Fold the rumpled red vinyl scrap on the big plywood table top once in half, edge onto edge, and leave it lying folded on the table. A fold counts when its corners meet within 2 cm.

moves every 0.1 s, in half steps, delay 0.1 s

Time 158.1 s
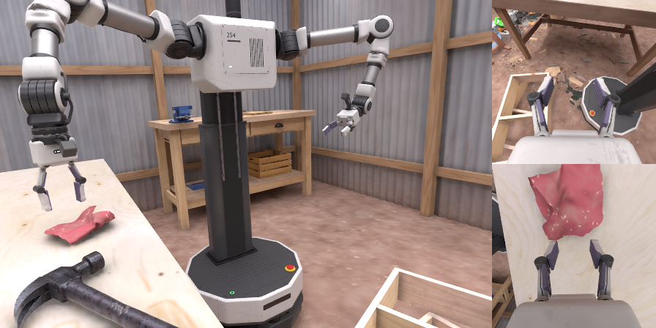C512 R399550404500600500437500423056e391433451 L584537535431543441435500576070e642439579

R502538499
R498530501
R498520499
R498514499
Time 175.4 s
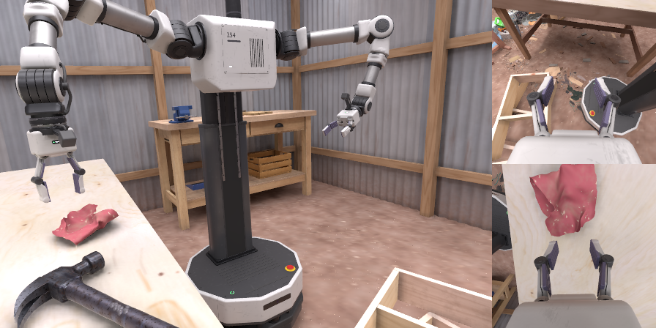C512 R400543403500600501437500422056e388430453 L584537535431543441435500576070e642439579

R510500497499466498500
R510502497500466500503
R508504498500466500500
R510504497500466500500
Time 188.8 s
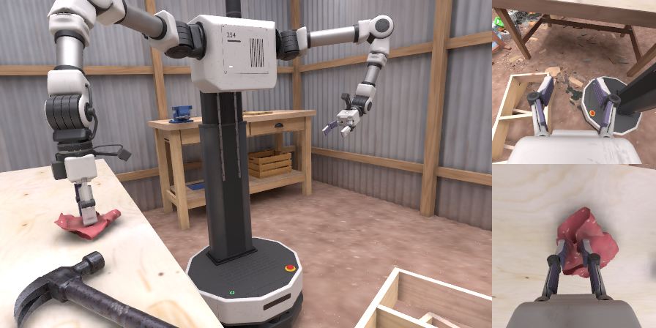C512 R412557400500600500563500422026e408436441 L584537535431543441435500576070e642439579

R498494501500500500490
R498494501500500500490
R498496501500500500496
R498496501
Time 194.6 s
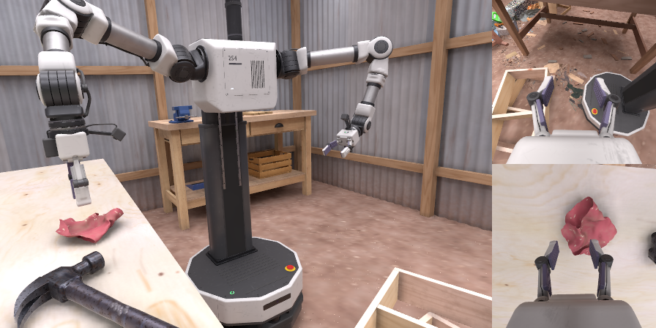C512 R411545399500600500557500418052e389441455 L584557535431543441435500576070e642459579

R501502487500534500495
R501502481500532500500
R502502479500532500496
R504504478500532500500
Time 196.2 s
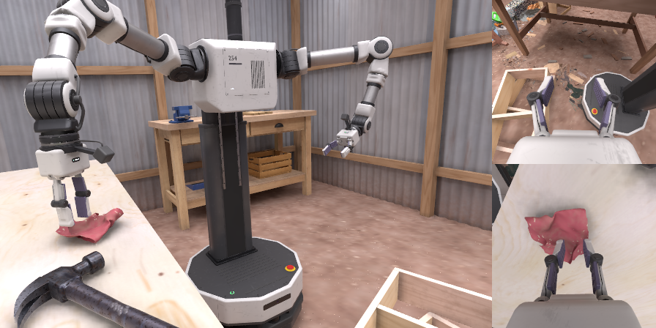C512 R414551387500600501479501402032e407444444 L584557535431543441435500576070e642459579

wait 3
R496510501498500499500
R496520501
R496524501
R498524501
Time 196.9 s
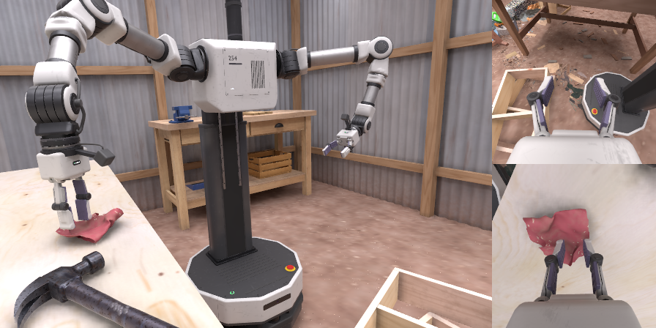C512 R414553388500600500479500402032e407445444 L584557535431543441435500576070e642459579

R498522501
R498518501
R498514501
R498510501
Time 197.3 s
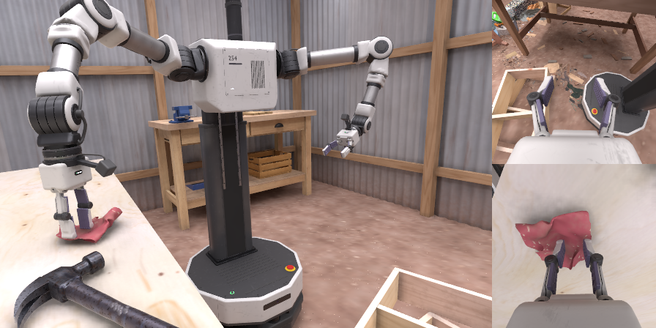C512 R414557388500600500479500402032e409448443 L584557535431543441435500576070e642459579

R498506501
hold
hold
R498502499
R498506499
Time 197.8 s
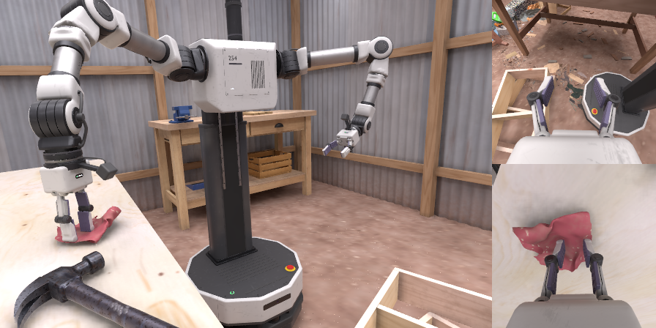C512 R414559388500600500479500402032e410448442 L584557535431543441435500576070e642459579

R498508501
R498510501
R498510501
R498510501
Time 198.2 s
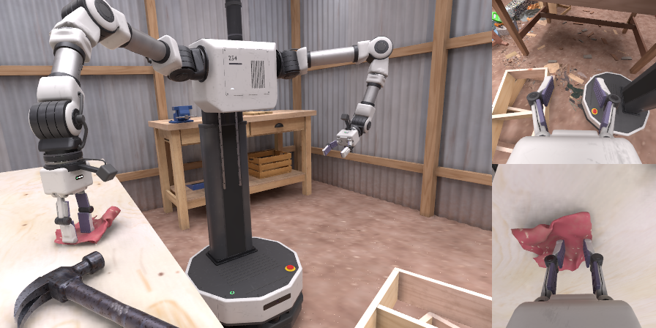C512 R414559387500600500479500402033e410449442 L584557535431543441435500576070e642459579

R498512501500500500495
hold
R496514501
hold
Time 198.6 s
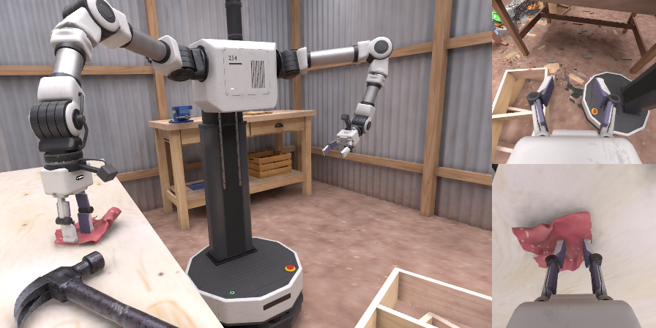C512 R414559388500600500479500402028e411449442 L584557535431543441435500576070e642459579

R496514499498500501495
hold
R498516499500500500495
hold
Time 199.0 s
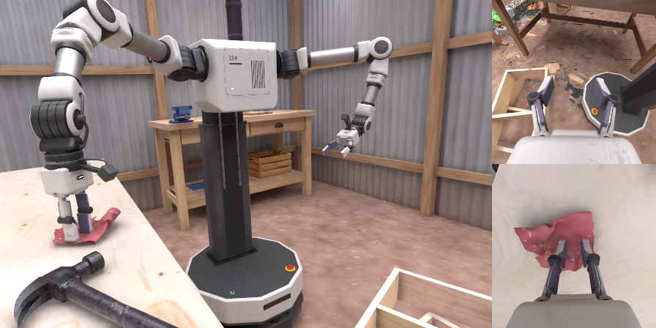C512 R414559388500600500479500402024e411449442 L584557535431543441435500576070e642459579

R495514497
R495514497498500499500
hold
hold
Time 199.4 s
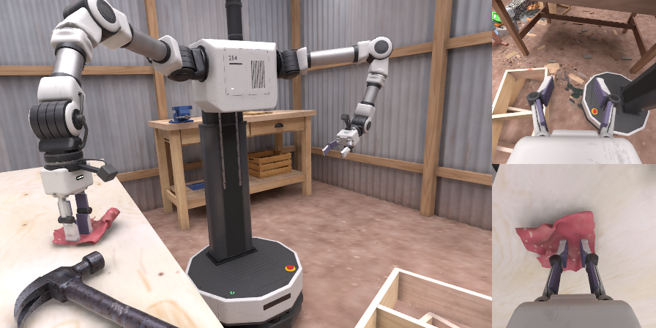C512 R414559388501600500479500402021e410450442 L584557535431543441435500576070e642459579

hold
R497502497499500502500
R497490497499500502503
R498478499
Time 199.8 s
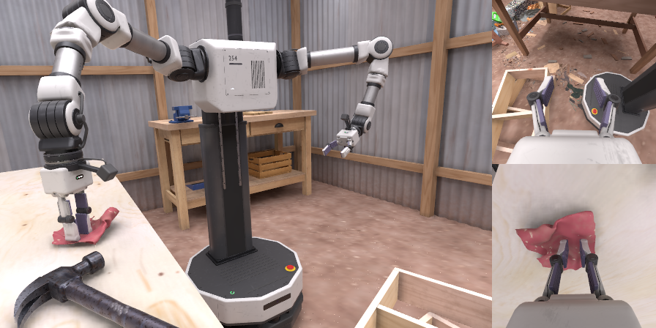C512 R414559387500600500479500402020e410449442 L584557535431543441435500576070e642459579

R496470501500500500514
R492470500
R485476500500500500508
R481486499
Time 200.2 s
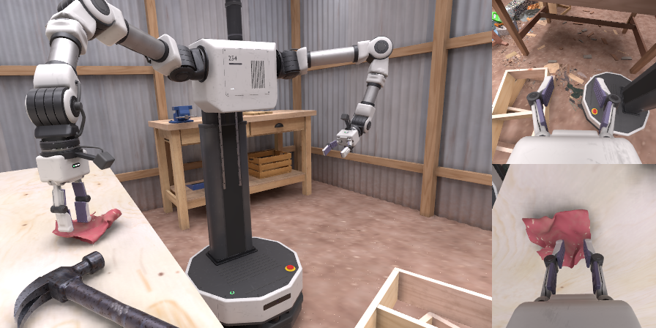C512 R413553387500600500479499402037e407445444 L584557535431543441435500576070e642459579

R481496497
R487500497
hold
hold
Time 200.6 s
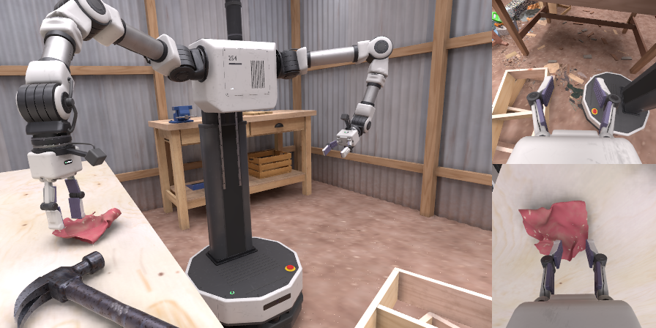C512 R410552387500600500479500402041e405445445 L584557535431543441435500576070e642459579

R498500501
R496500501500500500503
R494502502501500498500
R490504501503498497500
R489510499506500498500
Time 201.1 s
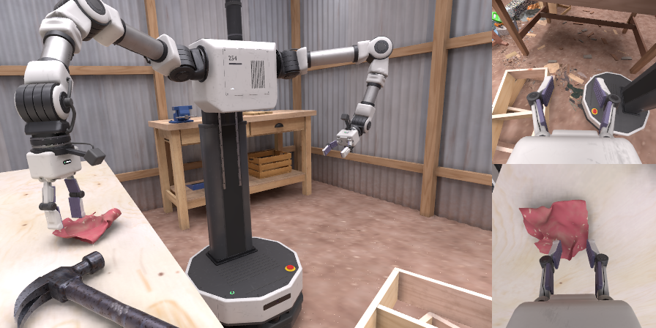C512 R410552387500600500479501402044e404445445 L584557535431543441435500576070e642459579

R491516498506500498500
R494522500504500499500
R496522501
R498520501
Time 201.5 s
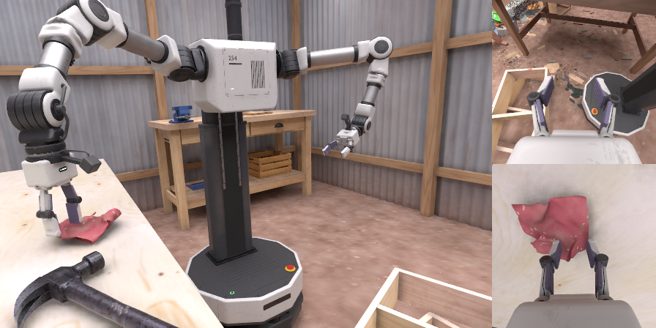C512 R408555387501600504479504402044e407449443 L584557535431543441435500576070e642459579

R498518501
R498514501
R498510501
hold
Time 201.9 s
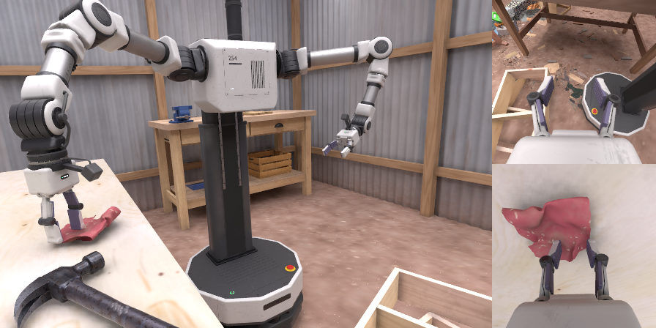C512 R408558387501600504479504402044e408451442 L584557535431543441435500576070e642459579

hold
hold
hold
R498504499
R498508499
